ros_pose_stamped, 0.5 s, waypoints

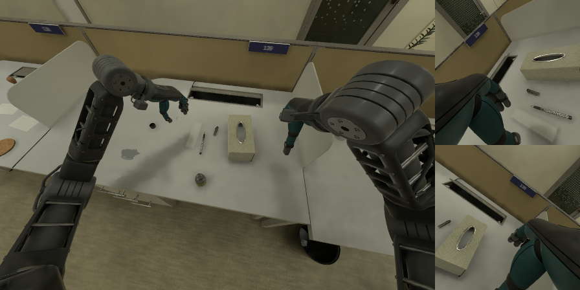R 495 -129 1001, 0 0 -100, 100 0 0, 96, tips 15 -12 123, 21 106 124, 4 106 125, -13 107 122. L 570 226 921, 0 0 -100, -81 59 0, 48, tips 15 -17 124, 21 -80 126, 4 -80 125, -12 -82 122. Base. Head 10 58. Camera 227 12 1320, 52 9 -85, 18 -98 0
right_pose: {position: {x: 0.4946, y: -0.1293, z: 1.0009}, orientation: {x: 0.707, y: 0.707, z: 0.000, w: 0.000}}
right_gripper: {position: 0.0960}
right_thumb: {thumb_x: 0.0149, thumb_y: -0.0120, thumb_z: 0.1231}
right_index: {index_x: 0.0211, index_y: 0.1056, index_z: 0.1242}
right_middle: {middle_x: 0.0039, middle_y: 0.1063, middle_z: 0.1253}
right_ring: {ring_x: -0.0126, ring_y: 0.1067, ring_z: 0.1216}
left_pose: {position: {x: 0.5695, y: 0.2262, z: 0.9211}, orientation: {x: 0.452, y: -0.892, z: -0.001, w: 0.002}}
left_gripper: {position: 0.0478}
left_thumb: {thumb_x: 0.0150, thumb_y: -0.0174, thumb_z: 0.1243}
left_index: {index_x: 0.0209, index_y: -0.0799, index_z: 0.1256}
left_middle: {middle_x: 0.0041, middle_y: -0.0804, middle_z: 0.1254}
left_ring: {ring_x: -0.0124, ring_y: -0.0824, ring_z: 0.1216}
base: {forward: 0.0000, left: 0.0000, turn_left: 0.000}
head: {pan: 0.176, tilt: 1.019}

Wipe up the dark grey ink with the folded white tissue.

left_pose: {position: {x: 0.5987, y: 0.2041, z: 0.8789}, orientation: {x: 0.186, y: -0.983, z: -0.002, w: 0.001}}
left_gripper: {position: 0.0540}
left_thumb: {thumb_x: 0.0151, thumb_y: -0.0124, thumb_z: 0.1237}
left_index: {index_x: 0.0210, index_y: -0.0816, index_z: 0.1252}
left_middle: {middle_x: 0.0041, middle_y: -0.0816, middle_z: 0.1259}
left_ring: {ring_x: -0.0125, ring_y: -0.0826, ring_z: 0.1217}
base: {forward: -0.0001, left: 0.0000, turn_left: 0.000}
